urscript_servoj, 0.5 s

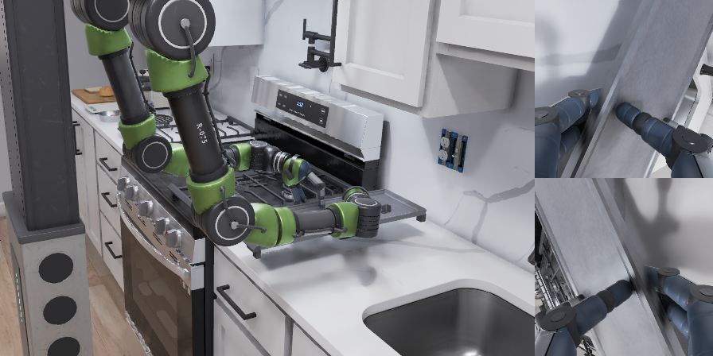R joints 2 9 77 88 -62 86, 625 -54 102, 36 63 -69, -33 -60 -72, 5, tips 0 -1 142, 12 20 147, -12 23 146. L joints 6 9 77 89 -65 86, 625 82 102, 37 -62 -69, 34 -60 73, 6, tips 0 1 142, 12 -20 147, -12 -23 145. Torso joints 807. Base. Camera -269 -1193 725, 46 82 -34, 88 -48 3
servoj([0.0349, 0.1570, 1.3408, 1.5414, -1.0880, 1.5026]) # right
rq_move(244) # right
set_thumb([0.000, -0.001, 0.142]) # right
set_index([0.012, 0.020, 0.147]) # right
set_middle([-0.012, 0.023, 0.146]) # right
servoj([0.0996, 0.1568, 1.3372, 1.5449, -1.1410, 1.4940]) # left
rq_move(243) # left
set_thumb([0.000, 0.001, 0.142]) # left
set_index([0.012, -0.020, 0.147]) # left
set_middle([-0.012, -0.023, 0.145]) # left
set_torso([0.807])
set_base([0.000, 0.000, 0.0000])

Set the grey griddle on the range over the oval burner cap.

servoj([0.0311, 0.1520, 1.3660, 1.5087, -1.0829, 1.5330]) # right
rq_move(255) # right
set_thumb([0.000, 0.002, 0.141]) # right
set_index([0.012, -0.003, 0.136]) # right
set_middle([-0.012, 0.008, 0.141]) # right
servoj([0.0947, 0.1508, 1.3643, 1.5115, -1.1328, 1.5243]) # left
rq_move(255) # left
set_thumb([0.000, -0.003, 0.141]) # left
set_index([0.012, 0.003, 0.136]) # left
set_middle([-0.012, -0.010, 0.142]) # left
set_torso([0.808])
set_base([-0.005, 0.153, 0.0009])
